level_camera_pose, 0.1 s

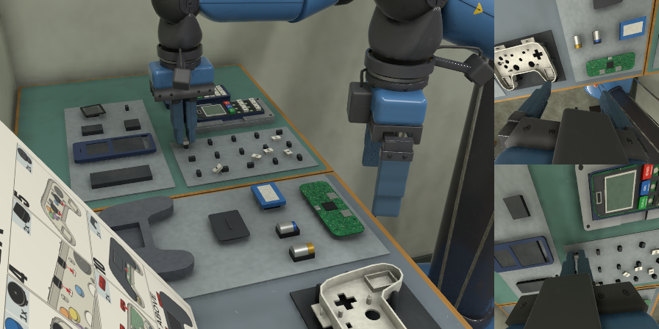R -100 423 803, 0 100 0, 95 0 31, 9. L 158 338 532, 0 100 0, 8 0 100, 94. Camera 448, 1 51 86, 100 -1 0
R475606451500600500595500531009 L540584383500600500508500600094

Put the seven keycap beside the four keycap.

R476603451500600500595500531007
